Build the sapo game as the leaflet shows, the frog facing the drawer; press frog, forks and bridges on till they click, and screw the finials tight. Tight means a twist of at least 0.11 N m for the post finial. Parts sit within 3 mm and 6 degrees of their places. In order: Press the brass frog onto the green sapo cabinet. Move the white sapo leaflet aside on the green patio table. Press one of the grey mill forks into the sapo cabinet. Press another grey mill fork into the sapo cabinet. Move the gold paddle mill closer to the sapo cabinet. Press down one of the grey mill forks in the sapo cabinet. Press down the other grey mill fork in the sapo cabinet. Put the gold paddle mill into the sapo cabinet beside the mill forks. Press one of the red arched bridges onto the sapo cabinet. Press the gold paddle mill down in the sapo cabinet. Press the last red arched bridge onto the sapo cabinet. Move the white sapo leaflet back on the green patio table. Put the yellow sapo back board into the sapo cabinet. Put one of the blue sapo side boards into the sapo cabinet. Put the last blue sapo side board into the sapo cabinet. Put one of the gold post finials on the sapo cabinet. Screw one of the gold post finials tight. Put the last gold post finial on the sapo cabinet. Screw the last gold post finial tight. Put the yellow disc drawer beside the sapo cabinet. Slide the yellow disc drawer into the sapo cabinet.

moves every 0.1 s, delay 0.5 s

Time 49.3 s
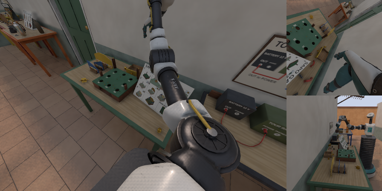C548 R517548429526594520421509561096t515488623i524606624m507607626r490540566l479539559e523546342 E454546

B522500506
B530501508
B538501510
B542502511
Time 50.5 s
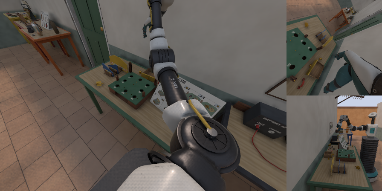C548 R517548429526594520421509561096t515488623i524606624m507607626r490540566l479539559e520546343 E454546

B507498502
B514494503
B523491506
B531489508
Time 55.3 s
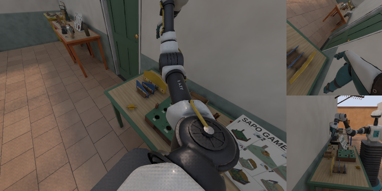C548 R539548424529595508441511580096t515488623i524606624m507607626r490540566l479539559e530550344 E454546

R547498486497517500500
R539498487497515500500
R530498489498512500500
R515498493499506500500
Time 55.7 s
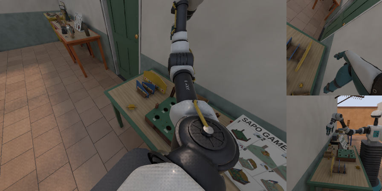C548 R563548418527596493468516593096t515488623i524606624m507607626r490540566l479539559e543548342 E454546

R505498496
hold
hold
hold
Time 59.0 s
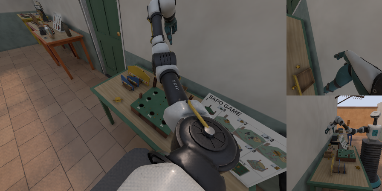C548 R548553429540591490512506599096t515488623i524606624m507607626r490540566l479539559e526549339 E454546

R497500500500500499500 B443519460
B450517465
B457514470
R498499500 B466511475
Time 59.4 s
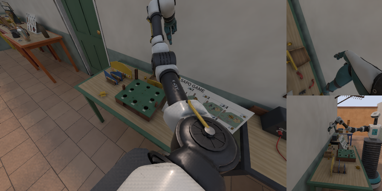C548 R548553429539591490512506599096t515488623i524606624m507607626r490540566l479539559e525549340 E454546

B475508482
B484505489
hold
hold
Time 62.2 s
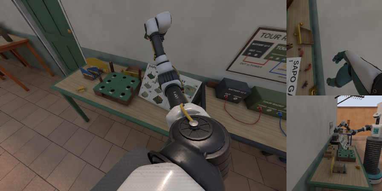C548 R530570435537590523457494590062t515509625i524587625m507586625r490540566l479539559e536574339 E454546

R481519504504481501500
R482517503505481500500
R483516504505480500500
R483517504504480500500
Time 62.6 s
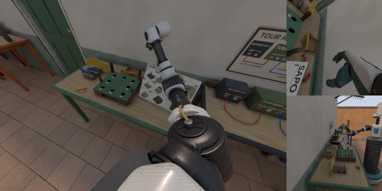C548 R522577438529588537434490575067t515506625i524588626m507588625r490540567l479539560e541578337 E454546

R482517504504481501500
R482517504504482501500
R484516503504482500500
R486513502503485500500
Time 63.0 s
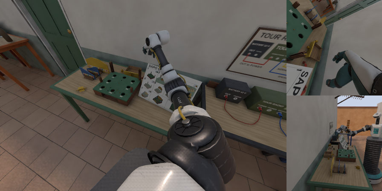C548 R514585440518585549417486554067t515506625i524588626m507588625r490540567l479539560e544580335 E454546

R489510500503488500500
R494504499502493500500
R498500498
hold
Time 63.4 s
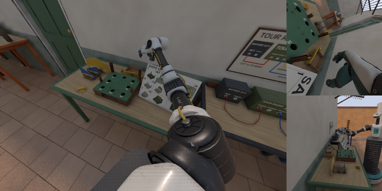C548 R506593443503583556406484529067t515506625i524588626m507588625r490540567l479539560e541579336 E454546

hold
hold
hold
B498498499
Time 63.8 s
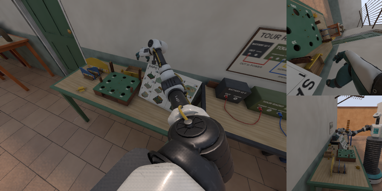C548 R502597444495581559402484514067t515506625i524588626m507588625r490540567l479539560e538578337 E454546

B495494498
B490489496
B486484494
B483480492
B480477491
B477473490
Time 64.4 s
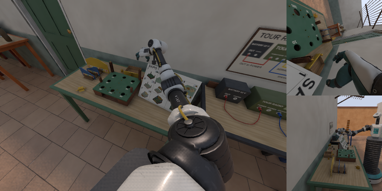C548 R502597444495581559402484514067t515506625i524588626m507588625r490540567l479539560e539578337 E454546

B475470489
B473469488
B471467488
B470466487
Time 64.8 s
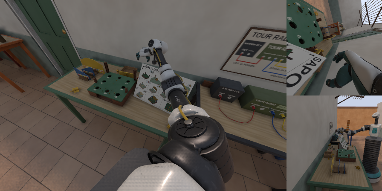C548 R503597444495581559402484514067t515506625i524588626m507588625r490540567l479539560e539578337 E454546

B471466487
B471466487
B472467488
B473469488
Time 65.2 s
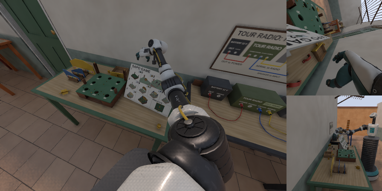C548 R503597444495581559402484514067t515506625i524588626m507588625r490540567l479539560e539578337 E454546

B475471489
B477474490
B480478491
B484482493
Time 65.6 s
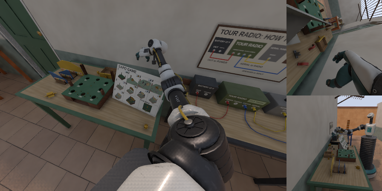C548 R502597444495581559402483514067t515506625i524588626m507588625r490540567l479539560e538578337 E454546

B488485495
B491490496
B495495498
hold
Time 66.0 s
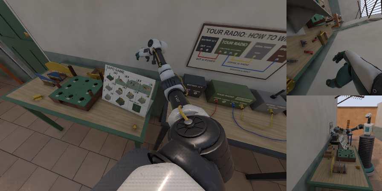C548 R502597444495581559402483514067t515506625i524588626m507588625r490540567l479539560e537578337 E454546

hold
hold
hold
hold
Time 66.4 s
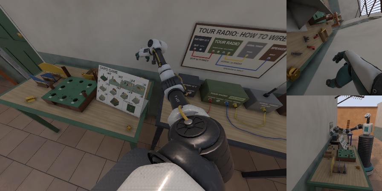C548 R502597444495581559402483514067t515506625i524588626m507588625r490540567l479539560e537578337 E454546

hold
R500500497
R499505498e499505501
R499512498e499513502
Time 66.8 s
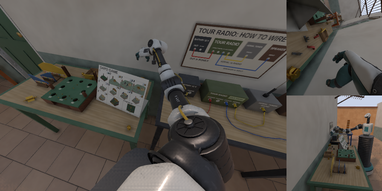C548 R502597444495581559402484514067t515506625i524588626m507588625r490540567l479539560e538578337 E454546

R499519498e500521502
R500523498e502524502
R500524498500500500500e502524502
R501521498e502523502
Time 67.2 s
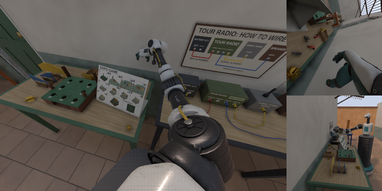C548 R502598444495581559402484514067t515506625i524588626m507588625r490540567l479539560e538578337 E454546

R501519498e502523503
R500520498e503524502
R500521498e503524502
R500519498500500499500e503523503
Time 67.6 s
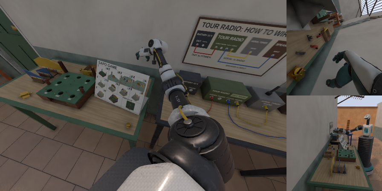C549 R504599442495581558402484515067t515506625i524588626m507588625r490540567l479539560e542579335 E454546

R501518498e503523503
R500520498500500500500e504524503
R500520498e505524503
R500520498e506524502
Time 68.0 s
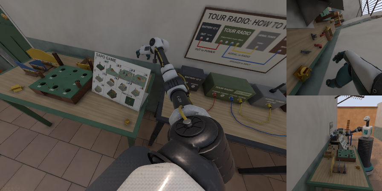C550 R507599439495581558402484515067t515506625i524588626m507588625r490540567l479539560e547580333 E454546

R500518498e506523503
R500518498e506522503
R500516498e507521503
R500511498e507519503
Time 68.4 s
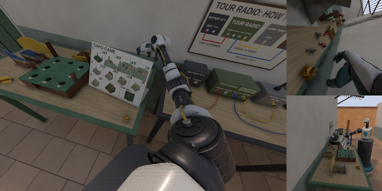C552 R512598436496581558402485515067t515506625i524588626m507588625r490540567l479539560e553579330 E454546

R501503498501500501500e505512503
hold
R501495498
hold
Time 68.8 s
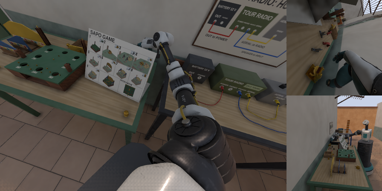C553 R516596433496581558402484516067t515506625i524588626m507588625r490540567l479539560e559577327 E454546

hold
hold
R503511498500499500500
R505522499500498499500
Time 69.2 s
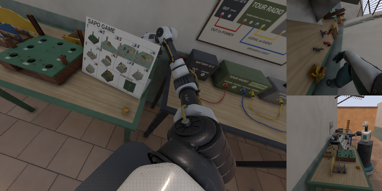C554 R519591430496581559403483516067t515506625i524588626m507588625r490540567l479539560e564576325 E454546

R505529505
R501529511500499500500
R499528515
R498523514
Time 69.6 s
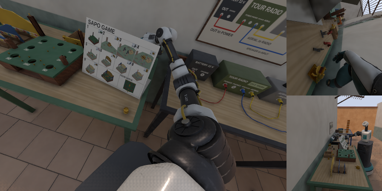C554 R519592430495581559403483515067t515506625i524588626m507588625r490540567l479539560e565576325 E454546

R498513508
hold
hold
hold
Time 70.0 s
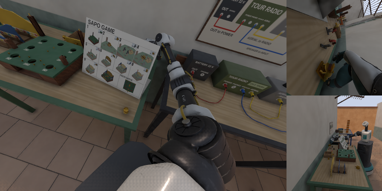C554 R520605435494581558402484514067t515506625i524588626m507588625r490540567l479539560e557578327 E454546

hold
R501497498500501500500
R501496498
R501496498500501500500
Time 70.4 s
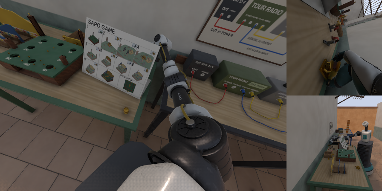C554 R520609437495581559402484513067t515506625i524588626m507588625r490540567l479539560e553578328 E454546

hold
hold
hold
Rt500504500i500496500m500495500
hold
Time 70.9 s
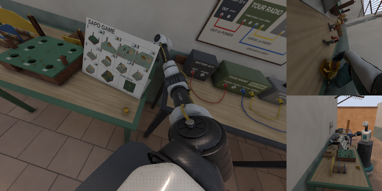C554 R520608437495581558402484514067t515506625i524588626m507588625r490540567l479539560e553578328 E454546

Rt500504500i500496500m500495500
Rt500504500i500496500m500495500
Ri500496500m500495500
Rt500503500i500495500m500495500
Rt500504500i500495500m500495500
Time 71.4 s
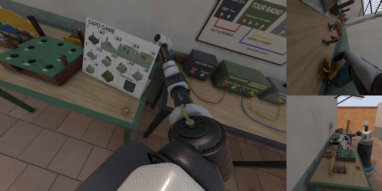C554 R520608437495581558402484515061t515509625i524585626m507585625r490540567l479539560e553578328 E454546

Ri500495500m500495500
Rt500504500i500494500m500495500
Rt500504500i500494500m500495500
Rt500504500i500494500m500495500
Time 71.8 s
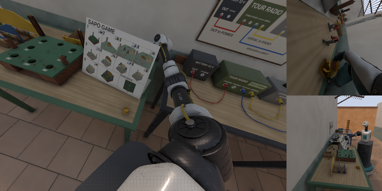C554 R520608437495581558402484515052t515512625i524580626m507579625r490540567l479539560e553578328 E454546

Rt500505499i500497499m500497499r500500499l500500499
Rt501514498i499494499m500494498r500500497l500500498
Rt501522495i499490497m499491496l501500497
Rt502523495i499489498m499489497r500500497
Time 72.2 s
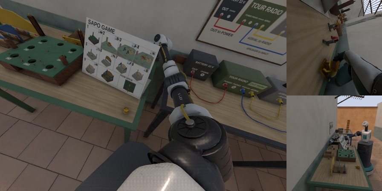C554 R520608437495581558402484515043t515516625i524574626m507573626r490540567l479539560e553578328 E454546

Rt502524494i499487497m499488496r500500497l501501497
Rr500500497
Rt502523495m500487496r500500497l501500498
Rr500500497l500500498
hold
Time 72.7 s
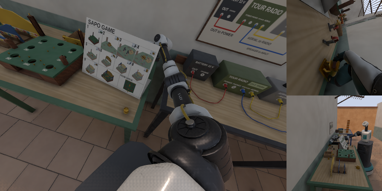C554 R520608437495581558402484515040t515518624i524573625m506572625r490540563l479539557e553578328 E454546

R500489497m499488496r500501497l500500498
R499476497
R495465491501497504500l500501498
R488464480502493510500
R482469473502490514500t501524494r499501499
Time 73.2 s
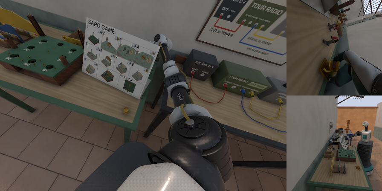C554 R520608437496581558402484515039t515518624i524573625m507572625r491540559l479540554e553578328 E454546

R478472471502489515500
R478475475502489514500
R482480479502491512500m500489497r500502499l500501499
R488486486501494509500
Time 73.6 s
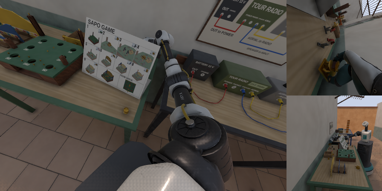C554 R517598434488580559403478510039t516518624i524572625m506571625r491541557l479541552e559576327 E454546

R495492492
R499496496
hold
hold
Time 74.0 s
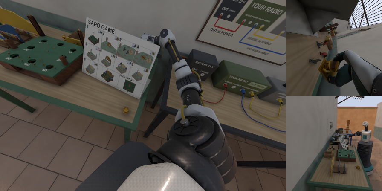C554 R508589425465574558408460496039t516518624i524572625m506571625r490542556l478541551e569574324 E454546

hold
R500494497501499500500
R500489496e497494500
R500483496e496489499
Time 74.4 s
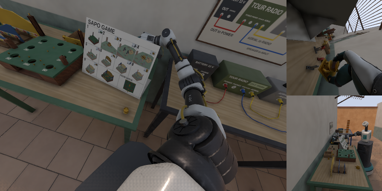C554 R506588423461572557410457494039t516518624i524572625m507571625r490543556l478542551e570573324 E454546

R501479497e493485499
R500477497e491484499
R500473498e491481500
R500471498500500501500e492479500
R500473498e492479500
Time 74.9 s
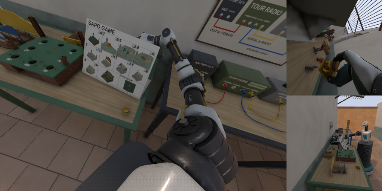C554 R505587424460572557410457492039t516518624i524572625m507571625r490543556l478542551e569573324 E454546

R500476498e492479499
R500477498e492479499
R500476498e492479499
R500477497e493479499
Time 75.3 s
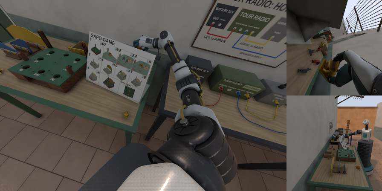C552 R501587427460572557410456492039t516518624i524572625m507571625r490543556l478542551e563575328 E454546

R500478498e493479499
R500479498e493479499
R500478498e494478499
R500476497e494477499
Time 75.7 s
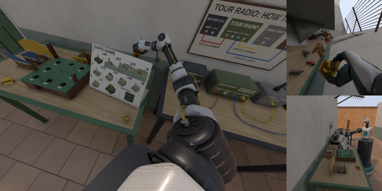C551 R496588430459571557411456492039t516518624i524572625m507571625r490543556l478542551e557577331 E454546

R500476497e494477500
R500478498e494477500
R500479498e494478500
R500479498e495478500
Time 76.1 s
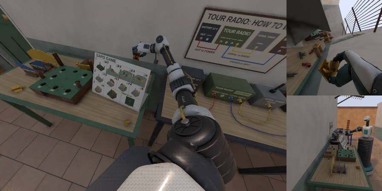C550 R493589433459571557411456492039t516518624i524572625m507571625r490543556l478542551e552578333 E454546

R500478497t500524494e495478500
R500478497e495477500
R500478497500501499500e495476500
R500477498e495475500
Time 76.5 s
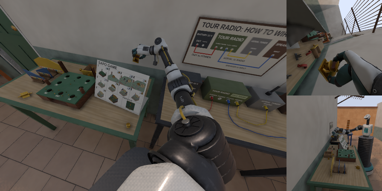C549 R491590436459572557411456491039t516518624i524572625m507571625r490543556l478542551e547578335 E454546

R500476498e495474500
R500477497e495474501
R500476497e496473500
R500474497e496472501
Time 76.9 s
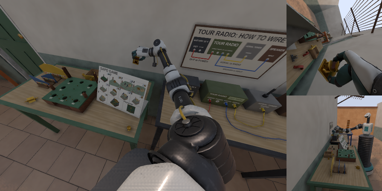C548 R489591437460572557410456492039t515517624i524572625m507571625r490543556l478542551e544578336 E454546

R500474497e496472501
R500475497e496472501
R500476497e496472501
R500477497e496473501
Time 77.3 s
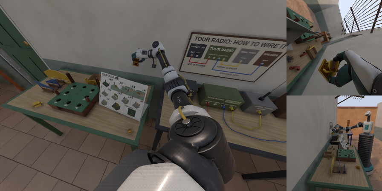C547 R487592439460572557410457492039t515517624i524572625m507571625r490543556l478542551e541578338 E454546

R500481497e496475501
R500486497e497482502
R500491497e498490501
hold
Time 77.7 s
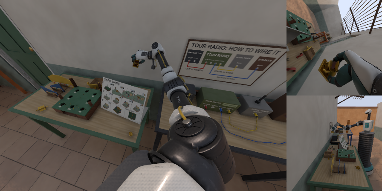C546 R486593440460572557410456492039t515517624i524572625m507571625r490543556l478542551e539578338 E454546

hold
hold
hold
hold
